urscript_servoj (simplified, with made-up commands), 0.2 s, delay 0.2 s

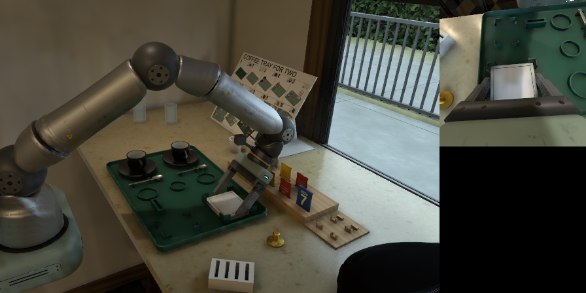R joints 22 48 10 79 -15 94 -7, 492 -163 26, -64 1 -77, 2 100 0, 99. Torso joints 521. Base. Camera 39 -835 566, 48 77 -43, 86 -51 3
servoj([0.3809, 0.8361, 0.1762, 1.3761, -0.2555, 1.6375, -0.1247])
rq_move(25)
set_torso([0.521])
set_base([0.000, 0.000, 0.0000])

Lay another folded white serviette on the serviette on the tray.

servoj([0.3792, 0.8384, 0.1746, 1.3764, -0.2569, 1.6344, -0.1222])
rq_move(0)
